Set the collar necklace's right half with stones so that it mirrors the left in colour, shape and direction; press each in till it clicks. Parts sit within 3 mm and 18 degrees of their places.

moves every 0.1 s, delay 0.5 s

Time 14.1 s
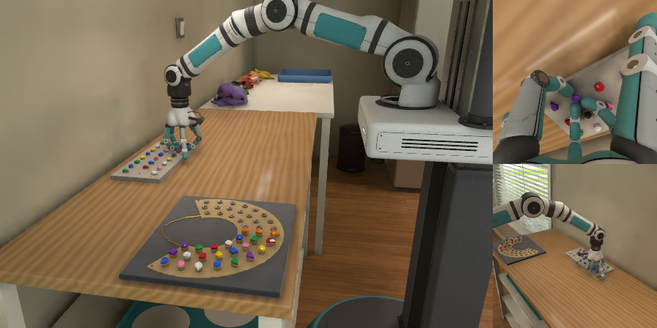C520 R447603579500600500400500510016t500485633i611464631m509513633r491513633l387463629e528493539

R501495500i493502505l506502505
R501493500t500507495i494502505m496494495r504495496l506502505
R501490500i494502504l506502504
R501486500i494502504l506502504
R501484500i497501502l506502504
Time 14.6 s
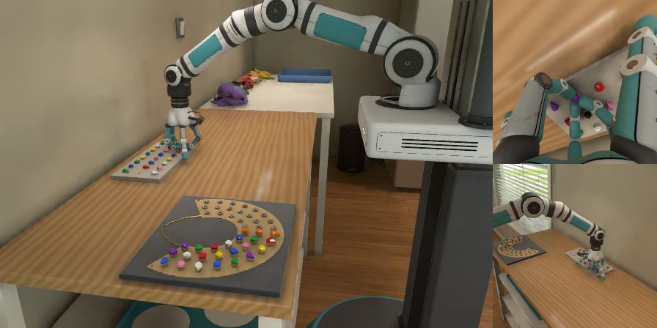C520 R447603579500600500400500510010t500487631i609464633m508511632r492510632l390464631e528493539

R501489500i496502502l506502504
Rl507502504
Ri497501502l506502504
Ri496501502l505502503
R501498498
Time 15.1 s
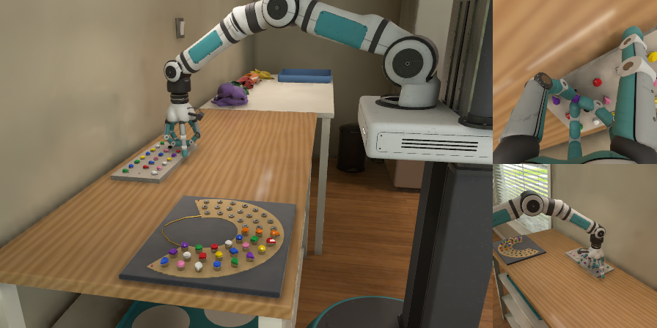C520 R447599580500600500400500510010t500487632i599468640m508511632r492510632l400467639e529490538

R503495493i498501501l501501500
R504491486i498501501
R507489474i498501501l501500500
R511491461
R514492449
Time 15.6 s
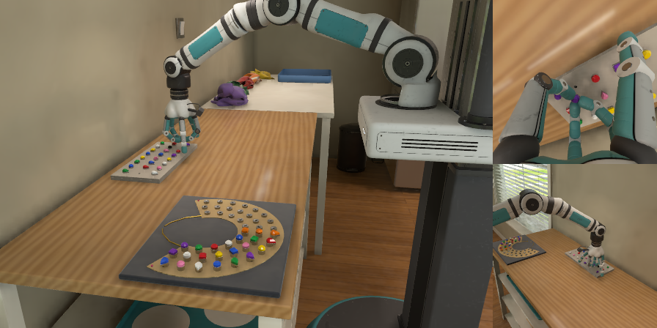C520 R447596580500600500400500510010t500487632i593470644m508511632r492510632l409470645e529489538

R516493441
R517494437i499500500
R517495437
R517495437t500509494m495493494r505494495
R517496437t500510492m495492493r506493494
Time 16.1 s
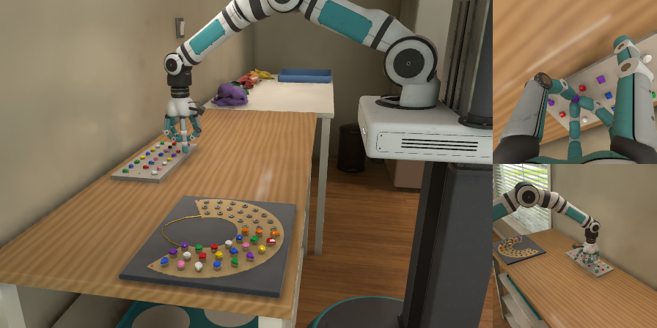C520 R451593566500600500400500510010t500488632i590471645m508511632r492510632l410471645e532476530

R517498438t500507495m496494495r504495496
R517499438t500508494m495493494r505494495
R517499438t500507494r505495495
R518499438t500508493r505494495
R517501438t500509492m495492493r506493494
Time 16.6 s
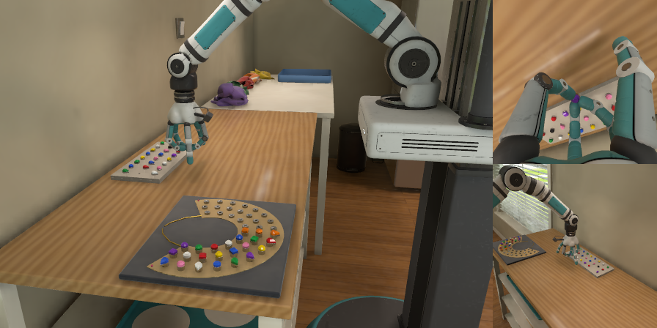C520 R458590535500600500400500510010t500488632i589471645m508511632r492510632l411471645e537464516

R517502438t500510492m494491493
R517503438
R517503439r506493493
R515504447
R512506457
